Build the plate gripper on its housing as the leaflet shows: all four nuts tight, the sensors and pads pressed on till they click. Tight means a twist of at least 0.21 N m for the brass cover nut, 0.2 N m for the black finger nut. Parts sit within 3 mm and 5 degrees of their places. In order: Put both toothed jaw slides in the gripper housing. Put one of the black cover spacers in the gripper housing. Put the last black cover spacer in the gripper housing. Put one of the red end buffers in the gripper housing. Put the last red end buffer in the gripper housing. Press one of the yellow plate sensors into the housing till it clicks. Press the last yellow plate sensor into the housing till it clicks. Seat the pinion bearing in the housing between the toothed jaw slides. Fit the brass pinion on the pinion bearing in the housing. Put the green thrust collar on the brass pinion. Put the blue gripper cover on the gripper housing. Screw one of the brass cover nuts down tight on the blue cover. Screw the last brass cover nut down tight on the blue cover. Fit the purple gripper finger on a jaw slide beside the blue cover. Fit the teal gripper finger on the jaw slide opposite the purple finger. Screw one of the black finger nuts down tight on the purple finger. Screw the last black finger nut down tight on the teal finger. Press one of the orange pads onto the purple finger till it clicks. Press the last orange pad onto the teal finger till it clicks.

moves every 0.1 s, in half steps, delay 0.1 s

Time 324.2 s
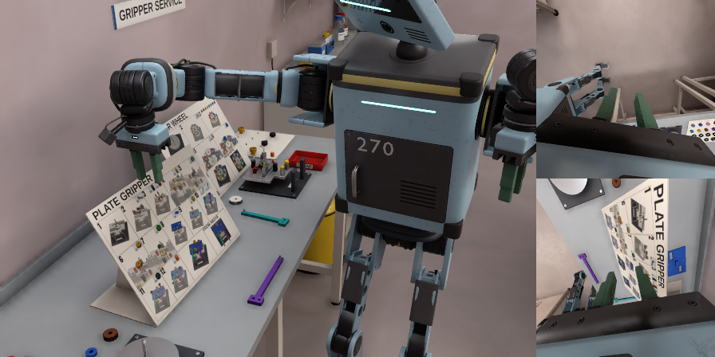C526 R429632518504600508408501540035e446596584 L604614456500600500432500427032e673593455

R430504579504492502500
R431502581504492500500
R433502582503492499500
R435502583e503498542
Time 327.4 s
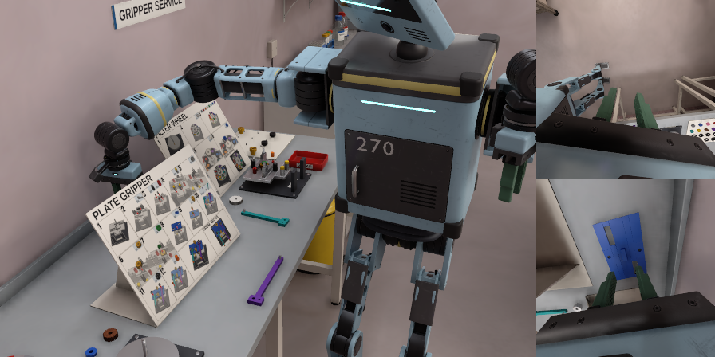C526 R396686585504599512404500530035e451607622 L604614456500600500432501427032e673593455

R503554499
R500554500
R500550500
R500544500
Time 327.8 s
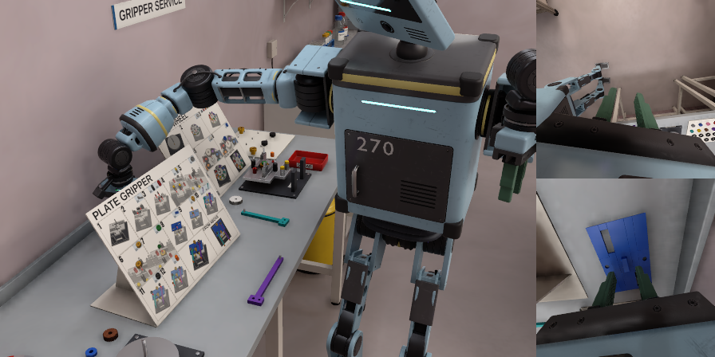C526 R396698584504599512404500529035e450609618 L604614456500600500432500427032e673593455

R500532500
R500520500
hold
hold
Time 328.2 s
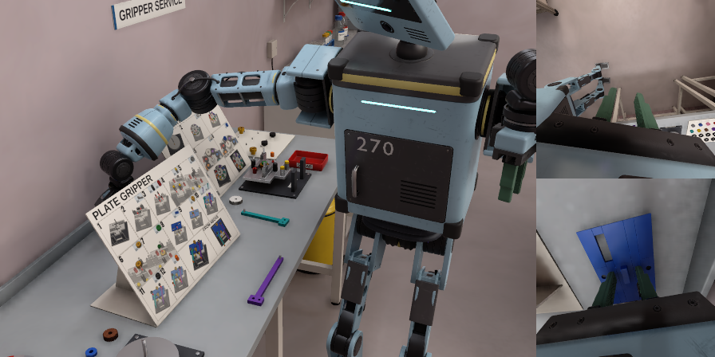C526 R396706584504599512404500529035e449612615 L604614456500600500432500427032e673593455

R500500500500500500465
hold
hold
hold
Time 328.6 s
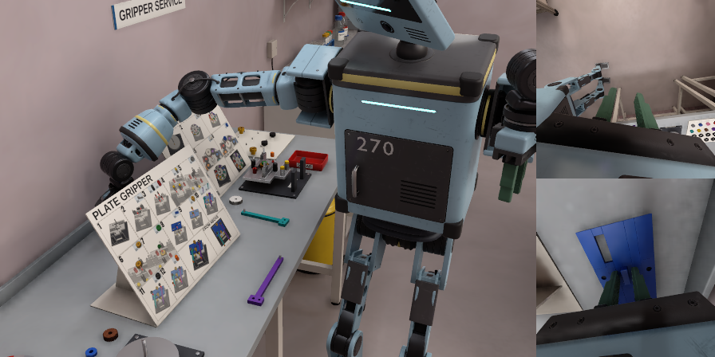C526 R396706584504599512404500529015e449612615 L604614456500600500432500427032e673593455

R502498501
R500486500
R500472500
R500460500
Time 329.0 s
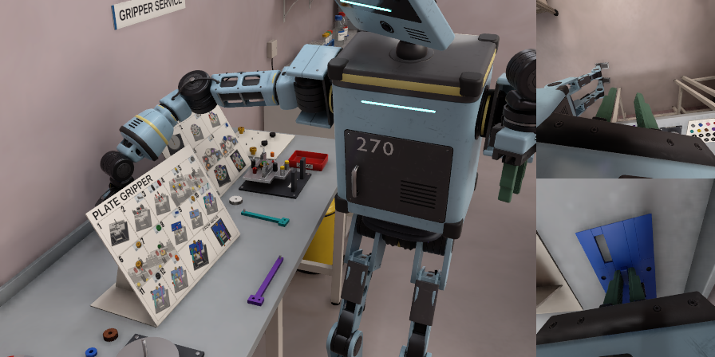C526 R396705584504599512404500529012e449612615 L604614456500600500432501427032e673593455

R500450500
R498430499
R498414499
R500402500
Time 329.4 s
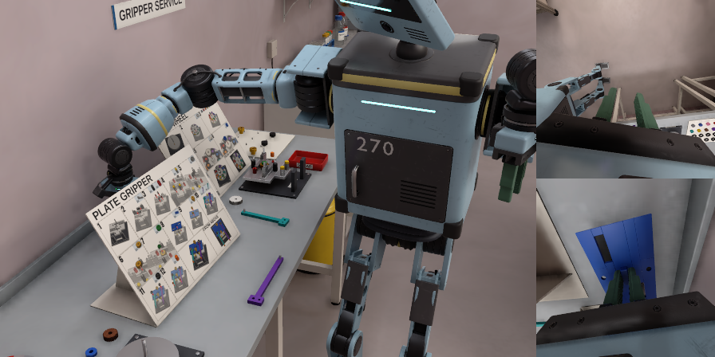C526 R396694584504599512404500529012e451608620 L604614456500600500432501427032e673593455

R500394500
R499390502
R498392499
R499392497
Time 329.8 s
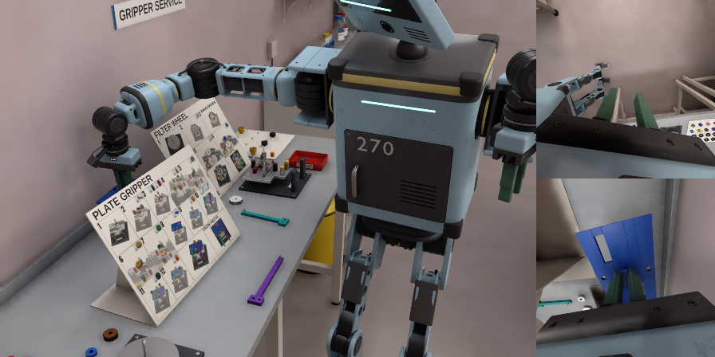C526 R396671585504599511404500529012e453604626 L604614456500600500432501427032e673593455

R501394494
R505398478
R509404457
R513416439502496501500
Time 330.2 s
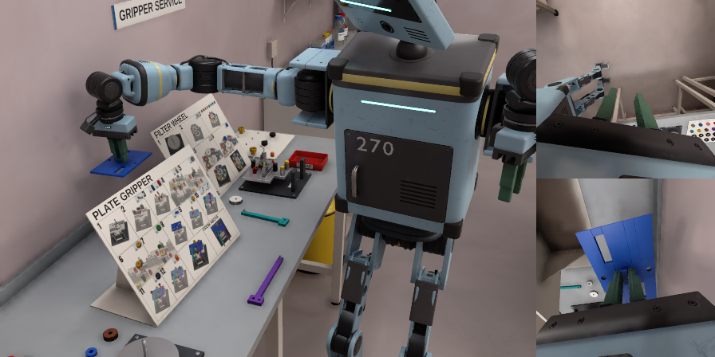C526 R397648583504599511404501529012e453602626 L604614456500600500432501427032e673593455

R521428425500492500500e478486451
R534446416500490500500e484482453
R549460413500490500500
R562482415500488500500
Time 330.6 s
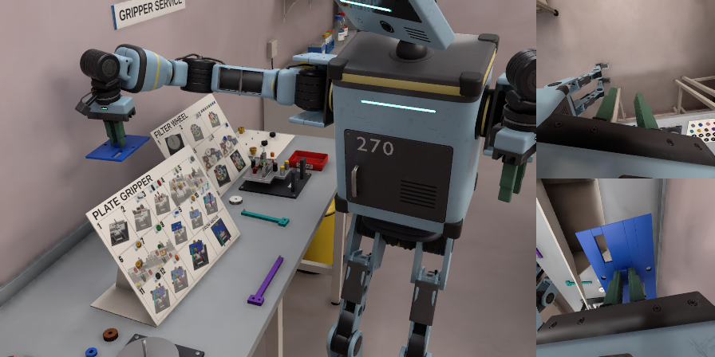C526 R401632567503599512403500524012e449600615 L604614456500600500432501427032e673593455

R569494419500486500500
R572498422500486500500
R573500420498488499500
R573500419499488497500
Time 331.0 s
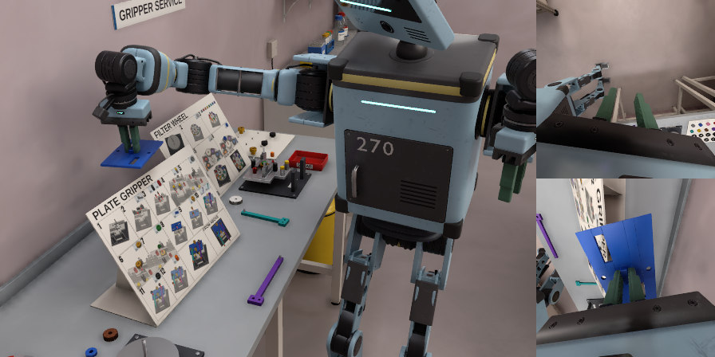C526 R416629549501599513401499515012e447599608 L604614456500600500432501427032e673593455

R572498418499486497500e493488447
R570498421500486500500e495486448
R569498423500490500500
R562500433500492500500
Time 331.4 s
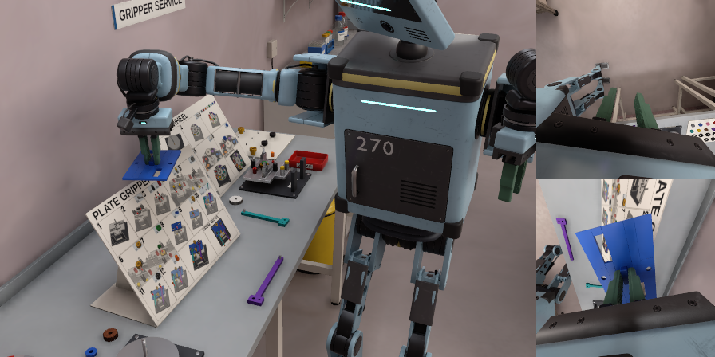C526 R432629531501599512400500505012e446597597 L604613456500600500432500427032e673593455

R551496445498494499500e501488458
R534500464498496499500e503484472
R520498479e502486483
R509498491500498500500
